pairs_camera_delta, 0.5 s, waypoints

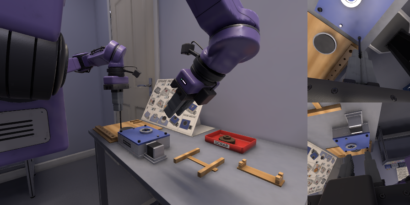R 54 21 406, -41 64 65, -79 11 -61, 24. L -142 20 608, 2 99 14, -45 13 -88, 4. Base. Camera 253, -2 -99 -14

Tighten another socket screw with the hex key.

R: position x=+0 y=+0 z=+0 rotation rx=+0.2 ry=+0.0 rz=-0.1 | L: position x=+27 y=-11 z=+15 rotation rx=-0.8 ry=-28.9 rz=-4.0 grip=-4 | base forward=+0 left=+0 turn_left=+0.0
